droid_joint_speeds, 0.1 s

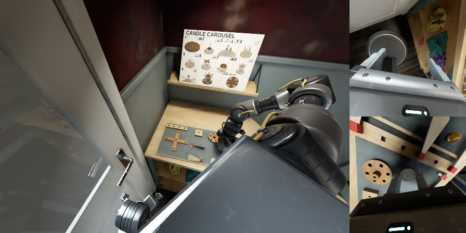R joints 28 86 -75 113 -47 -20 35, 249 -530 48, 0 0 -100, -96 27 0, 36. L joints -5 5 -55 122 0 -100 60, 253 -19 60, 13 -22 -97, 7 -97 23, 110. Torso joints 902. Base. Head -38 47. Camera 113 -50 748, 54 -42 -73, -62 -79 0

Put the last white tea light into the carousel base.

[0.06, 0.09, 0.06, 0.10, -0.12, 0.05, 0.06, 0.76, 0.00, -0.01, 0.00, -0.01, 0.00, 0.00, 0.00, 0.00, 0.000, 0.000, 0.000, 0.00, 0.00, 0.00]
